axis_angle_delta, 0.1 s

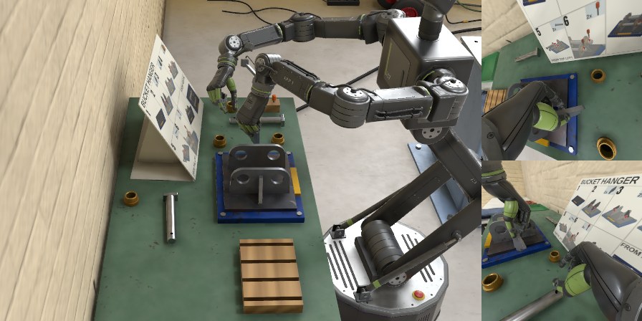R 596 -117 921, -25 56 -79, 79 59 17, 14, tips 15 26 124, 15 68 125, 7 44 75, -10 40 66, -21 39 60. L 550 61 950, -30 -10 -95, -83 -45 32, 0, tips 17 -36 124, 17 -57 125, 6 -45 63, -10 -43 56, -22 -42 51. Base. Camera 885 1622 2072, -15 -78 -61, -99 16 3

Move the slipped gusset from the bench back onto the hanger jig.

right position: 0.0 0.0 0.0; gripper: 1.4; thumb: 0.0 0.0 0.1; index: 0.0 0.0 0.0; middle: 0.0 0.0 0.0; ring: 0.0 0.0 0.0; little: 0.0 0.0 0.0
left position: 0.1 1.2 0.1; rotation: 0.32 -0.43 -0.85 8.6; gripper: 0.0; thumb: 0.0 -1.3 -0.4; index: 0.2 1.4 -0.6; middle: 0.0 0.0 0.1; ring: 0.0 0.0 0.0; little: 0.0 0.0 0.0
base: 0.0 0.0 0.0
